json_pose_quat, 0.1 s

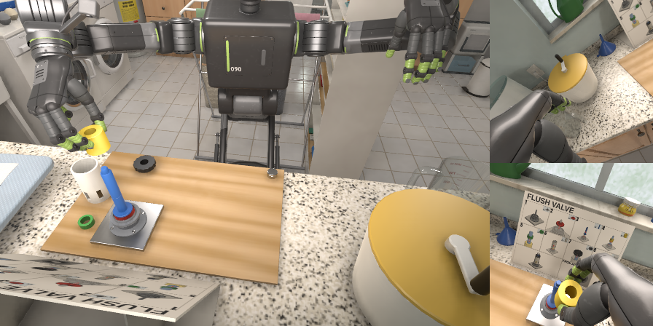R 609 -275 236, 6 37 -93, 98 -17 -1, 35, tips 15 21 124, 24 70 125, 6 72 125, -10 43 56, -22 41 51. L 431 319 306, 0 0 -100, -100 0 0, 96, tips 15 12 123, 21 -106 124, 4 -106 125, -13 -107 122, -28 -104 102. Camera 1012 11 555, -73 -1 -68, -3 100 1
{"right": {"position": [0.609, -0.275, 0.236], "rotation": [0.127, -0.752, -0.630, -0.144], "gripper": 0.035, "thumb": [0.015, 0.021, 0.124], "index": [0.024, 0.070, 0.125], "middle": [0.006, 0.072, 0.125], "ring": [-0.010, 0.043, 0.056], "little": [-0.022, 0.041, 0.051]}, "left": {"position": [0.431, 0.319, 0.306], "rotation": [0.000, 0.707, -0.707, -0.001], "gripper": 0.096, "thumb": [0.015, 0.012, 0.123], "index": [0.021, -0.106, 0.124], "middle": [0.004, -0.106, 0.125], "ring": [-0.013, -0.107, 0.122], "little": [-0.028, -0.104, 0.102]}}

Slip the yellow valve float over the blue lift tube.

{"right": {"position": [0.640, -0.258, 0.236], "rotation": [0.124, -0.753, -0.630, -0.147], "gripper": 0.020, "thumb": [0.017, 0.042, 0.119], "index": [0.023, 0.062, 0.123], "middle": [0.006, 0.061, 0.122], "little": [-0.021, 0.041, 0.051]}, "left": {"position": [0.430, 0.319, 0.306]}}
